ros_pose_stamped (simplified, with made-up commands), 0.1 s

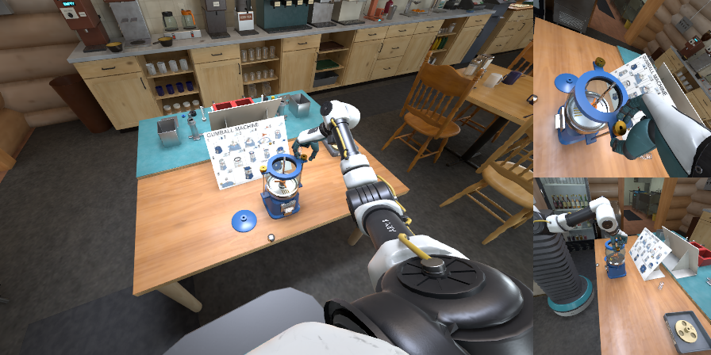R 551 -432 287, 0 0 -100, 72 69 0, 34, tips 15 22 124, 24 72 125, 6 71 125, -10 40 66, -21 39 60. Base. Head -25 48. Camera 63 -39 839, 61 -28 -74, -42 -91 0
pose: {position: {x: 0.5512, y: -0.4320, z: 0.2873}, orientation: {x: -0.394, y: -0.919, z: 0.000, w: 0.000}}
gripper: {position: 0.0344}
thumb: {thumb_x: 0.0150, thumb_y: 0.0219, thumb_z: 0.1244}
index: {index_x: 0.0237, index_y: 0.0716, index_z: 0.1253}
middle: {middle_x: 0.0062, middle_y: 0.0711, middle_z: 0.1249}
ring: {ring_x: -0.0097, ring_y: 0.0401, ring_z: 0.0659}
little: {little_x: -0.0215, little_y: 0.0391, little_z: 0.0598}
base: {forward: 0.0000, left: 0.0000, turn_left: 0.000}
head: {pan: -0.435, tilt: 0.838}

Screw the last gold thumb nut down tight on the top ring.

pose: {position: {x: 0.5518, y: -0.4320, z: 0.2875}, orientation: {x: -0.256, y: -0.967, z: 0.000, w: 0.001}}
gripper: {position: 0.0343}
thumb: {thumb_x: 0.0151, thumb_y: 0.0217, thumb_z: 0.1244}
index: {index_x: 0.0237, index_y: 0.0715, index_z: 0.1253}
middle: {middle_x: 0.0062, middle_y: 0.0702, middle_z: 0.1249}
ring: {ring_x: -0.0098, ring_y: 0.0402, ring_z: 0.0657}
little: {little_x: -0.0212, little_y: 0.0392, little_z: 0.0592}
base: {forward: 0.0000, left: -0.0001, turn_left: 0.000}
head: {pan: -0.432, tilt: 0.839}
